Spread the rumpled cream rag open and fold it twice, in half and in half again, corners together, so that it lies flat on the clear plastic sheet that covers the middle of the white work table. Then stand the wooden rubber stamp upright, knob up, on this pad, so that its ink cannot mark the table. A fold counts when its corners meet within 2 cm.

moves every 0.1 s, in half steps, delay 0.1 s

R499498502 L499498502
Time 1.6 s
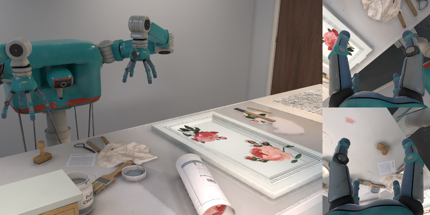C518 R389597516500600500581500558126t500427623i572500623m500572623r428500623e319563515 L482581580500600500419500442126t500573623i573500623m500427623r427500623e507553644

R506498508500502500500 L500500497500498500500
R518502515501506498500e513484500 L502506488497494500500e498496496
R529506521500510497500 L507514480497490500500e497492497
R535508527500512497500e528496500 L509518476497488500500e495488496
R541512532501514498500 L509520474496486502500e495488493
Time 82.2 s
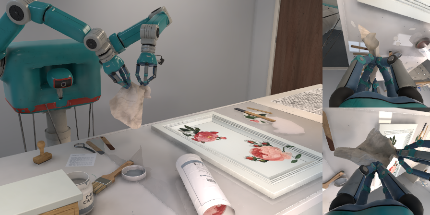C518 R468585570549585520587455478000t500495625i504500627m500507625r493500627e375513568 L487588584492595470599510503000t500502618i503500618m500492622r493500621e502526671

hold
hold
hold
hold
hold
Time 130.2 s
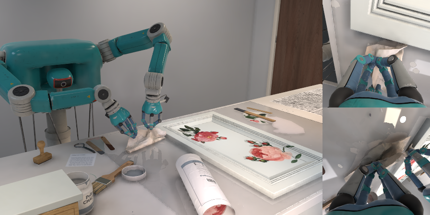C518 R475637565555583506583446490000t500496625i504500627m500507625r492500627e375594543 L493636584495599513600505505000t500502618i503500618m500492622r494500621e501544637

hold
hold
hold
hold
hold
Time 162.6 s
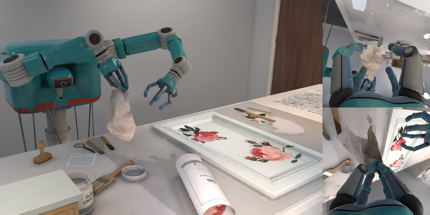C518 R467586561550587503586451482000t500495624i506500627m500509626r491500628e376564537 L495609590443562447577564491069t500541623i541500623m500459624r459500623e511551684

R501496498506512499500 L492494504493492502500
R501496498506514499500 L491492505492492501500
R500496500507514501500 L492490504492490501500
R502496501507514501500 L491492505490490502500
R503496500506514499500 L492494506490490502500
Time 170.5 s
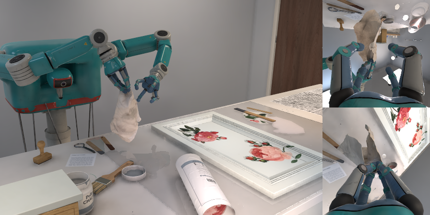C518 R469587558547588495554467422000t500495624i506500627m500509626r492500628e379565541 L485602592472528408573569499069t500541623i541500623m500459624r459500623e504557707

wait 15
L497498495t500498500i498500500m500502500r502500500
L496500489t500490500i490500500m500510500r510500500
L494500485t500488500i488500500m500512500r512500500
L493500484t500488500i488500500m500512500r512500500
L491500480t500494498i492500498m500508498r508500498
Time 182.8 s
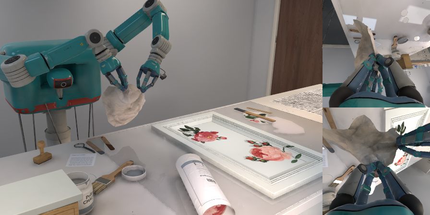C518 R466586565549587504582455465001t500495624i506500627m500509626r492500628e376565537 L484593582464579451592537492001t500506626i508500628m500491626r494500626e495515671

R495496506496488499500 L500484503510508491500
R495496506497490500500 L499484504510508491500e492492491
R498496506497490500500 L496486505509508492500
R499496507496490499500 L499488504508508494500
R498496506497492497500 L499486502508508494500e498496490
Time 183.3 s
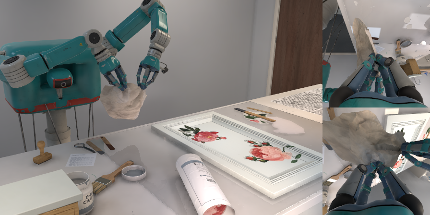C518 R465586566549587506585454476001t500495624i506500627m500509626r492500628e376565537 L484590583467587462594531487001t500506626i508500628m500491626r494500626e492513668

R496494505498492499500 L497488500508506494500
R496494505497492500500 L497490503507504495500e499500494
R496496505497494500500 L499490504507504495500
R496496505498496499500 L499490504505504497500e503504497
R497496503
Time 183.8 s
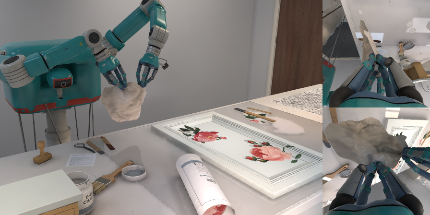C518 R464586567549587507586453484001t500495624i506500627m500509626r492500628e376565537 L484588584470591470595526484001t500506626i508500628m500491626r494500626e492512666

hold
hold
hold
hold
hold
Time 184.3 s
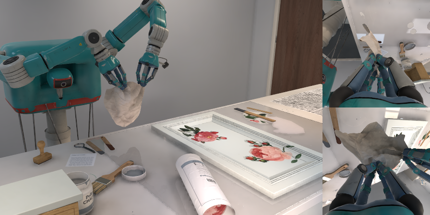C518 R464586568549587508586452484001t500495624i506500627m500509626r492500628e376566537 L484587584470591472595526483001t500506626i508500628m500491626r494500626e492512666

hold
hold
hold
hold
hold
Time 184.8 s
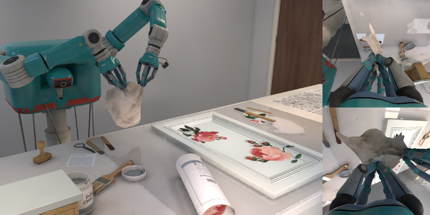C518 R464586568549587508586452484001t500495624i506500627m500509626r492500628e376566537 L484587584470591472595526483001t500506626i508500628m500491626r494500626e492512666

hold
hold
hold
hold
hold
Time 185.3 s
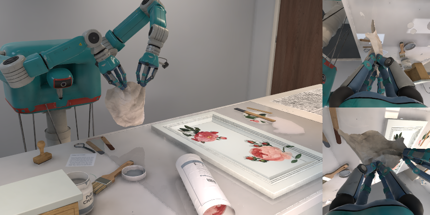C518 R464586568549587508586452484001t500495624i506500627m500509626r492500628e376566537 L484587584470591472595526483001t500506626i508500628m500491626r494500626e492512666

hold
hold
hold
hold
hold
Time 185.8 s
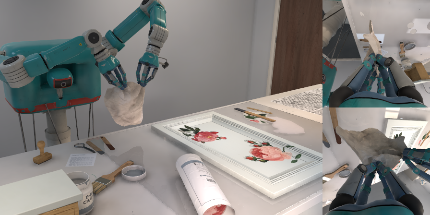C518 R464586568549587508586452484001t500495624i506500627m500509626r492500628e376566537 L484587584470591472595526483001t500506626i508500628m500491626r494500626e492512666

hold
hold
hold
hold
hold
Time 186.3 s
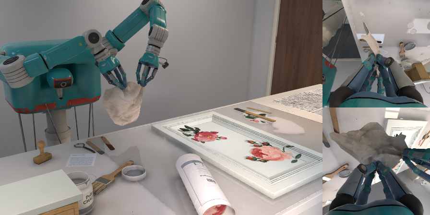C518 R464586568549587508586452484001t500495624i506500627m500509626r492500628e376566537 L484587584470591472595526483001t500506626i508500628m500491626r494500626e492512666

hold
hold
hold
hold
hold
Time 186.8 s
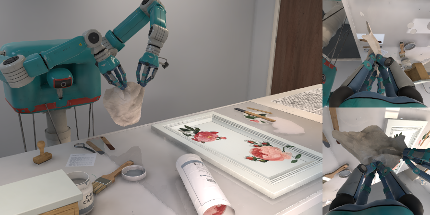C518 R464586568549587508586452484001t500495624i506500627m500509626r492500628e376566537 L484587584470591472595526483001t500506626i508500628m500491626r494500626e492512666

hold
hold
hold
hold
hold
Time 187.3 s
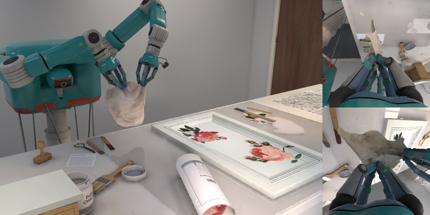C518 R464586568549587508586452484001t500495624i506500627m500509626r492500628e376566537 L484587584470591472595526483001t500506626i508500628m500491626r494500626e492512666

hold
L499498502
R496502505 L495504506501500498500
R494510511498500499500 L492510509e506508505
R493514512 L493512512
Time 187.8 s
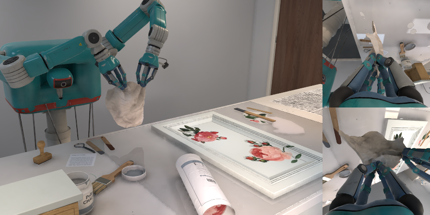C518 R464586568549587508586452484001t500495624i506500627m500509626r492500628e375566536 L484588584470591472595526484001t500506626i508500628m500491626r494500626e492512666

R494516511498500499500 L494514513e509510508
R492518509498500499500 L494516511501500498500e512512505
R492518509497500497500 L496520507
R496520505 L499522504
R497524500497500497500 L502522501501500498500e511516493
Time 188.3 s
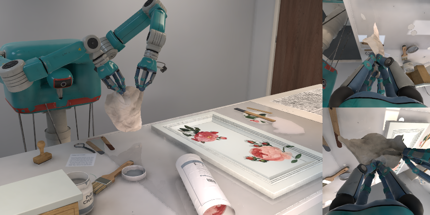C518 R462592570551586506585450485001t500495624i506500627m500509626r492500628e374569535 L483594586471592473595525484001t500506626i508500628m500491626r494500626e495515667

R502524494497500497500 L504524495e516524490
R507524488497500497500 L509526489e517526486
R511528483495500496500 L511526483501500498500e517528480
R514528480495500496500 L512528479e518530476
R515528479495500496500 L514528477e518532476
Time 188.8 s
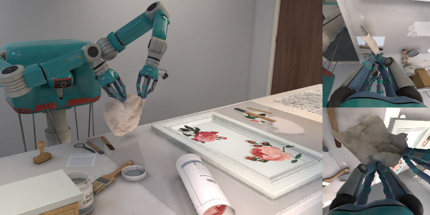C518 R464600568553585503584448487000t500495624i506500627m500509626r492500628e373574535 L485601584472592474596524484001t500506626i508500628m500491626r494500626e499522664

R515528482495500496500 L515528479e515532479
R514528480495500496500 L517526480500500497500
R514526477497500495500 L515522479
R515526476497500495500 L513522475
R516526477497500495500 L515524476
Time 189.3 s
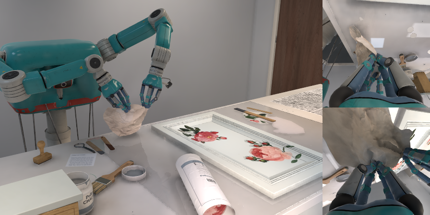C518 R468608561556583500582444489000t500495624i506500627m500509626r492500628e372579535 L489610578473593474596523484001t500506626i508500628m500491626r494500626e502529657

R516526477494500495500 L518526476
R515526476494500495500 L516526474500500497500
R516524477497500495500 L516526474
R518524476497502495500 L518526476
R518526476495502496500 L518526476
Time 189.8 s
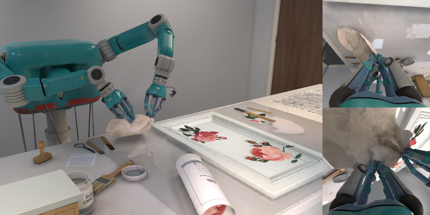C518 R473616554560580497579440491000t500495624i506500627m500509626r491500628e372584536 L494618570474593475596522484001t500506626i508500628m500491626r494500626e502535648

R518524476495500496500 L516524477
R515524476494500495500 L516524477500500497500
R514526477494500495500 L518524478
R515526479494502498500 L518524478
R516526477494502498500 L516524477
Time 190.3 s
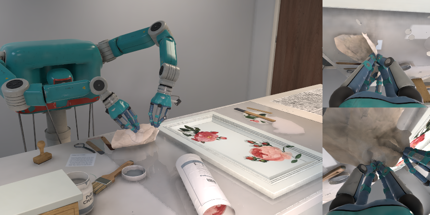C518 R478624547563577493577436493000t500495624i506500627m500509626r491500628e373587538 L499626563475594475596521484001t500506626i508500628m500491626r494500626e502543640

R515524476494500495500 L515522476500498497500
R514522477495500496500 L515520476
R514518480494502498500 L514520477
R514516483494502498500 L514520480
R513516485495500496500 L514516483
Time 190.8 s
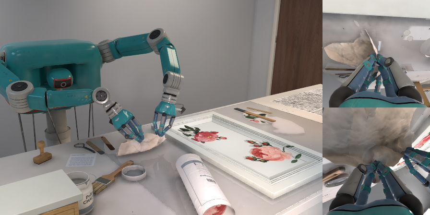C518 R483631540565575488575434496000t500495624i506500627m500509626r492500628e376590541 L503633556476594475597520485001t500506626i508500628m500491626r494500626e501551633

R510516482495500496500 L513514485
R511514483495500496500 L511514483
R513512485495500496500 L510514485
R511512486495500496500 L509512486
R509510486 L509510489
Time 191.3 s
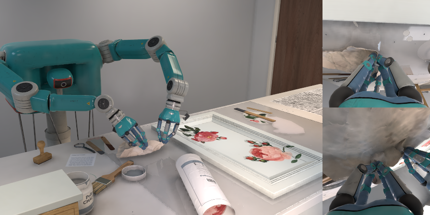C518 R487636535567572485573432499000t500495624i506500627m500509626r492500628e378591545 L507638551476594475597520485001t500506626i508500628m500491626r494500626e499558628

R506508489497500497500 L506508489
R506506492497500497500 L505506491
R503504497 L501502496
hold
hold
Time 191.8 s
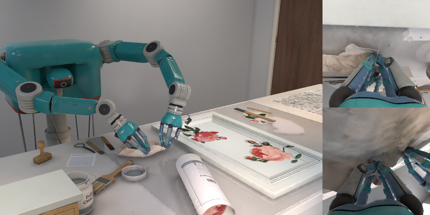C518 R489639532569571484572430500000t500495624i506500627m500509626r492500628e380592547 L509640548476594475597520485001t500506626i508500628m500491626r494500626e497563624

hold
hold
hold
hold
hold
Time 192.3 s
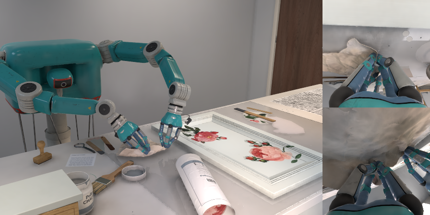C518 R489639532569571484572430500000t500495624i506500627m500509626r491500628e380592547 L509641548477594475597520485001t500506626i508500628m500491626r494500626e497563624

hold
hold
hold
hold
hold
hold
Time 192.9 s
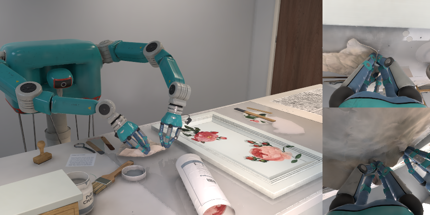C518 R489639532569571484572430500000t500495624i506500627m500509626r491500628e380592547 L509640548477594475597520485001t500506626i508500628m500491626r494500626e497563624

hold
hold
hold
hold
hold
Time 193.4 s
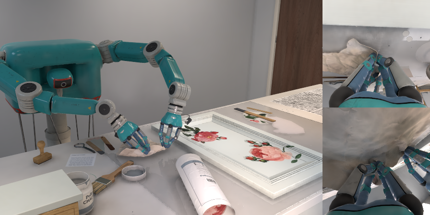C518 R489639532569571484572430500000t500495624i506500627m500509626r491500628e380592547 L509640548477594475597520485001t500506626i508500628m500491626r494500626e497563624

hold
hold
hold
hold
hold
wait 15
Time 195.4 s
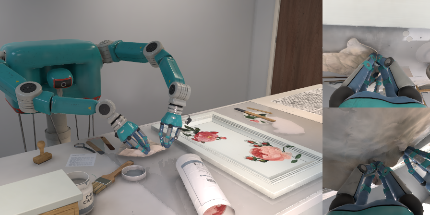C518 R489639532569571484572430500000t500495624i506500627m500509626r491500628e380592547 L509640548477594475597520485001t500506626i508500628m500491626r494500626e497563624

hold
hold
hold
hold
hold
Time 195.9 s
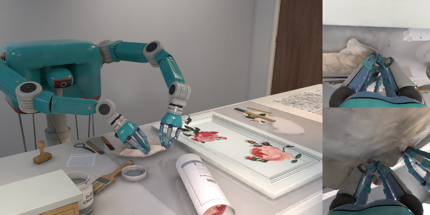C518 R489639532569571484572430500000t500495624i506500627m500509626r491500628e380592547 L509640548477594475597520485001t500506626i508500628m500491626r494500626e497563624

hold
hold
hold
hold
hold
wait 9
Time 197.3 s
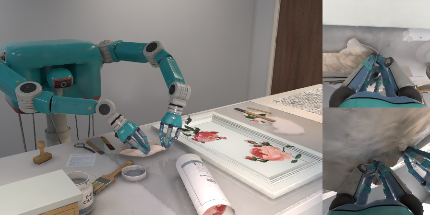C518 R489639532569571484572430500000t500495624i506500627m500509626r491500628e380592547 L509640548477594475597520485001t500506626i508500628m500491626r494500626e497563624

hold
hold
hold
hold
hold
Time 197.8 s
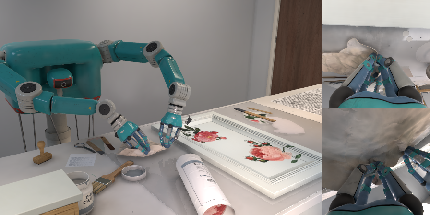C518 R489639532569571484572430500000t500495624i506500627m500509626r492500628e380592547 L509640548477594475597520485001t500506626i508500628m500491626r494500626e497563624

hold
hold
hold
hold
hold
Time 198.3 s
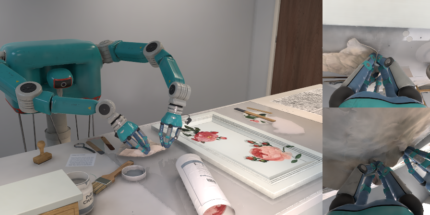C518 R489639532569571484572430500000t500495624i506500627m500509626r491500628e380592547 L509640548477594475597520485001t500506626i508500628m500491626r494500626e497563624

hold
hold
hold
hold
hold
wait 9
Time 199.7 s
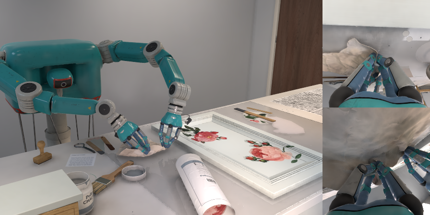C518 R489639532569571484572430500000t500495624i506500627m500509626r492500628e380592547 L509640548477594475597520485001t500506626i508500628m500491626r493500626e497563624

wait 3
R499496502494496501500
R499496502489492504500
R499496502485490506500
R499496504483488504500
R499494504481486505500
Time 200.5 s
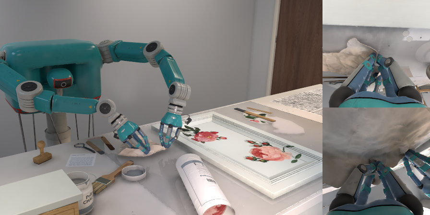C518 R489639532568571482573433511000t500495624i506500627m500509626r491500628e380591548 L509640548477594475597520485001t500506626i508500628m500491626r493500626e497563624

R499494502478484508500
R499494502478482508500
R497494503478482508500e504484498
R497494503475482508500
R499492502475482508500
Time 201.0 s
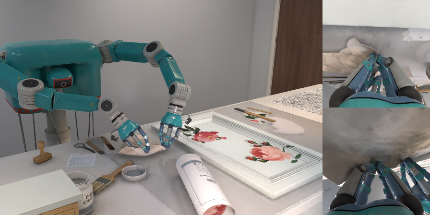C518 R488638532566571478574443536000t500495624i506500627m500509626r492500628e381589547 L509640548477594475597520485001t500506626i508500628m500491626r493500626e497563624

R500496503478482508500
R500496503479484506500
R497494503479486506500
R497494503482486506500
R499494502485488506500
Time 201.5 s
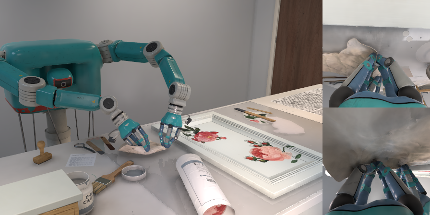C518 R489638533565571473570457557000t500495624i506500627m500509626r492500628e382586548 L509641548477594475597520485001t500506626i508500628m500491626r493500626e497563624

R499496502487492503500
R499496502493496502500
hold
hold
hold
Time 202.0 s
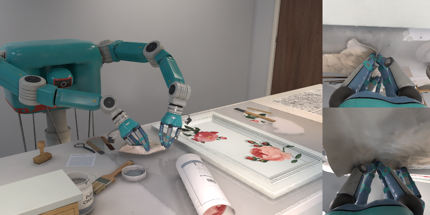C518 R488638533565571471568464564000t500495624i506500627m500509626r491500628e383586548 L509640548477594475597520485001t500506626i508500628m500491626r493500626e497563624

hold
hold
R499498502
hold
hold
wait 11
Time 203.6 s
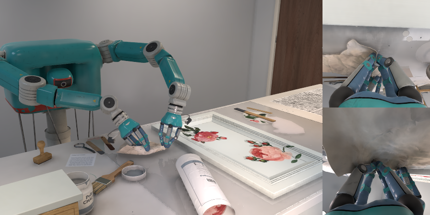C518 R488638533565571471568463564000t500495624i506500627m500509626r491500628e383586548 L509640548477594475597520485001t500506626i508500628m500491626r493500626e497563624

hold
hold
hold
hold
hold
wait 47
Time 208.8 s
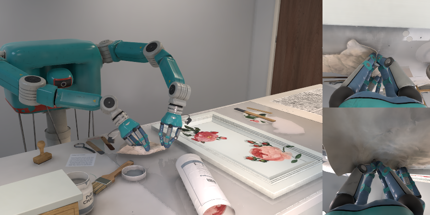C518 R488638533565571471568463564000t500495624i506500627m500509626r491500628e383586548 L509640548477594475597520485001t500506626i508500628m500491626r493500626e497563624

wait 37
R499492502501498498500 L497492503
R497490503503498500500 L498488506
R496488505503498503500 L496486507500498500500
R496486505503498503500 L495484506
R496484505504496501500 L494484508500498500500
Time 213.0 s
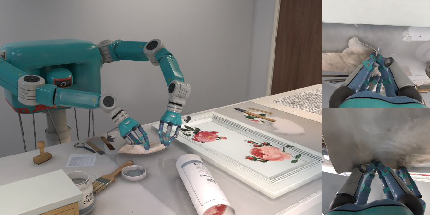C518 R488636533565572474567463564000t500495624i506500627m500509626r491500628e382585547 L508639549477594474597520486001t500506626i508500628m500491626r493500626e498561626

R495486506506496502500 L494484508500496500500
R495486506506496502500 L494482508500496500500
R495484506506496502500 L494480511500496500500
R495484506507496504500 L493480512501496498500
R494484508507496504500 L491480511498496499500
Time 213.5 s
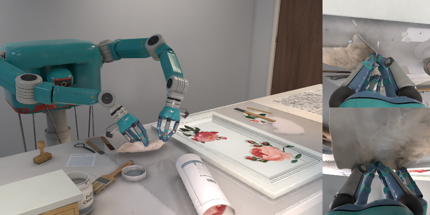C518 R487633534564574480566460564000t500495624i506500627m500509626r491500628e381583545 L507635551478594474597520489001t500506626i508500628m500491626r493500626e499556628

R494484508507496504500 L490484512498496499500
R494486508507496504500 L491484514498496499500
R492488509506496505500 L490484512498498499500
R492486509506496505500 L490486512497498497500
R492486509507496504500 L489486514497498497500
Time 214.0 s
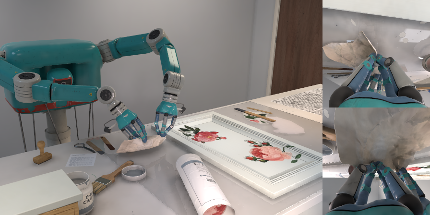C518 R486630537561578488565459564000t500495624i506500627m500509626r491500628e380582544 L505631554480594472598518492001t500506626i508500628m500491626r493500626e500550632

R491488511507496504500 L489486514497496497500
R490488512507496504500 L490488512497498497500
R490488512507496504500 L489490514497498497500
R491492511506496505500 L489490514497498497500
R492494509506496505500 L490492512497498497500
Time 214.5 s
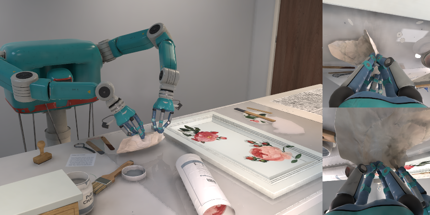C518 R483627539559581496564456563000t500495624i506500627m500509626r491500628e379581542 L502628558483593468599516494001t500506626i508500628m500491626r493500626e501544637

R492492509506496502500 L491492511
R492492509506498502500 L492494509498498499500
R492494506505498504500 L492494506
R495496506 L493494505498500499500
L496496505
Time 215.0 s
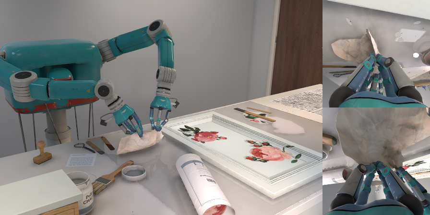C518 R482627541556583502564455563000t500495624i506500627m500509626r491500628e379580542 L500627559485593466599514495001t500506626i508500628m500491626r493500626e501540639

R497496503
hold
hold
hold
hold
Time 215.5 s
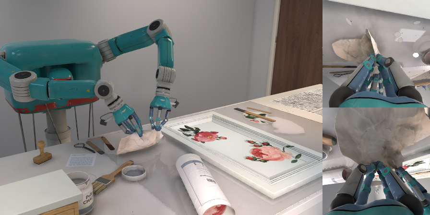C518 R481626542556583502564455563000t500495624i506500627m500509626r491500628e379580541 L500627560485593466599514495001t500506626i508500628m500491626r493500626e501540639

hold
hold
hold
hold
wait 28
Le508514509
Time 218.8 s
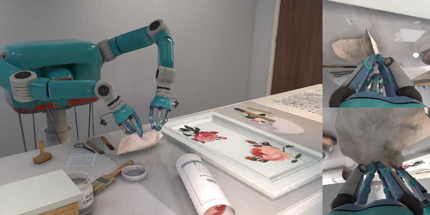C518 R481626542556583502564455563000t500495624i506500627m500509626r491500628e379580541 L500627560485593466599514495001t500506626i508500628m500491626r493500626e501540639

Le519530518
Le522536521
Le519536518
Le517540517
Le517542517
